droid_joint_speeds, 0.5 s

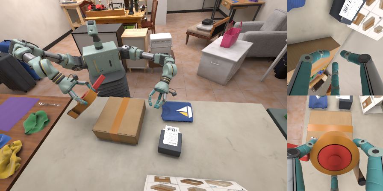R joints 147 35 -140 95 -43 55 -108, 542 -144 1062, 31 51 -80, 56 -78 -28, 100, tips 0 -59 147, 52 27 147, -51 26 146. L joints 84 50 -67 81 -92 65 22, 672 219 967, 52 -66 -54, 85 40 33, 32, tips 0 24 146, 21 -12 146, -21 -12 147. Torso joints 205. Base. Camera 1132 22 1561, -68 20 -71, 34 94 -7

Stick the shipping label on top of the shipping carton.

[-0.18, -0.04, 0.17, -0.31, -0.50, 0.63, -0.36, 0.40, 0.000, 0.000, 0.000, 0.000, 0.000, 0.000, 0.000, 0.000, 0.000, -0.17, 0.09, 0.10, 0.09, -0.01, -0.33, -0.53, 0.77, 0.000, 0.000, 0.000, 0.000, 0.000, 0.000, 0.000, 0.000, 0.000, 0.000, 0.000, 0.000, 0.000]
